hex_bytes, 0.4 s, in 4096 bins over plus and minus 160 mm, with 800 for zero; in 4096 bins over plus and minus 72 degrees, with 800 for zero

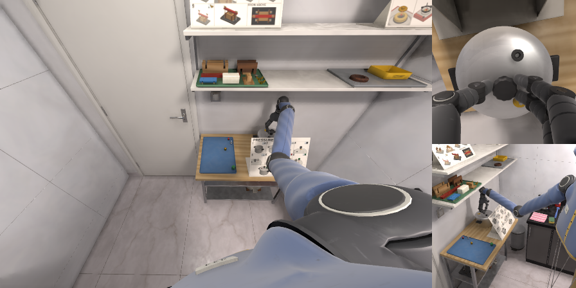R 467 762 930, -1 100 0, -97 -1 23, 34, tips 0 -29 176, 15 26 178, -15 29 178. Base. Head -26 44. Camera 950, 0 70 71, 100 0 0

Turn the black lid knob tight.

80582D8028017FBD49DF2800800800800800800800800800800800800800800
